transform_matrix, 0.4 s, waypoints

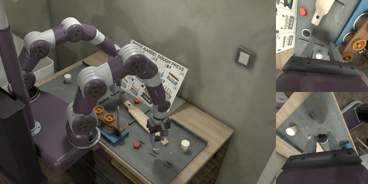R 339 -364 155, 0 -1 -100, -88 48 0, 40. L 489 22 159, -1 0 -100, -100 -10 1, 50. Base. Camera -467 -836 1226, 61 45 -65, 62 -78 4
right matrix: -0.476 -0.879 -0.003 0.339 -0.879 0.476 -0.006 -0.364 0.007 -0.001 -1.000 0.155; gripper: 0.040
left matrix: 0.099 -0.995 -0.009 0.489 -0.995 -0.099 0.001 0.022 -0.001 0.009 -1.000 0.159; gripper: 0.050
base: 0.000 0.000 0.000

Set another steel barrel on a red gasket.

right matrix: -0.049 -0.999 -0.003 0.368 -0.999 0.049 -0.003 -0.283 0.003 0.003 -1.000 0.182; gripper: 0.036
left matrix: 0.336 -0.942 0.003 0.552 -0.942 -0.336 -0.003 0.030 0.004 -0.002 -1.000 0.127
